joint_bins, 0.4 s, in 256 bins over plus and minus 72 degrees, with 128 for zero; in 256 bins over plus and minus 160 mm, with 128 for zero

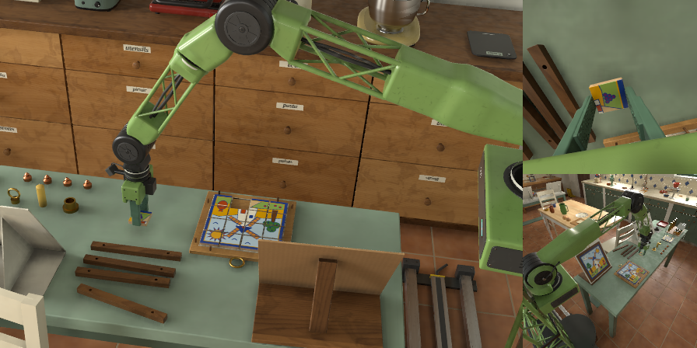R joints 0 71 77 -1 31 -2, 1007 -9 47, 0 -1 -100, 5 -100 1, 49. Torso joints 902. Base. Camera 410 1330 1262, 16 -79 -59, -97 -24 5

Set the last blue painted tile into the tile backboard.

130 125 137 128 122 125 106 128 128 128 128
